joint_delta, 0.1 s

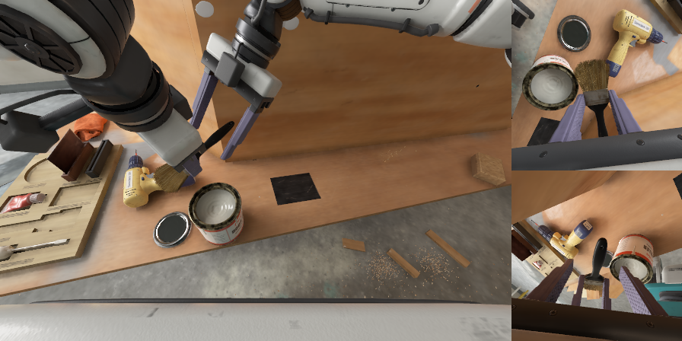R joints 111 15 -97 83 -46 68 97, 423 95 1125, -19 51 -84, -60 -74 -31, 86. L joints 116 38 -88 130 96 -97 -130, 375 141 1108, 35 10 -93, 61 73 31, 45. Torso joints 402. Base. Head 0 51. Camera 146 0 1365, 62 0 -78, 0 -100 0

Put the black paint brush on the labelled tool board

R517516507497507527494500 L500509499505501498516490 B500500500
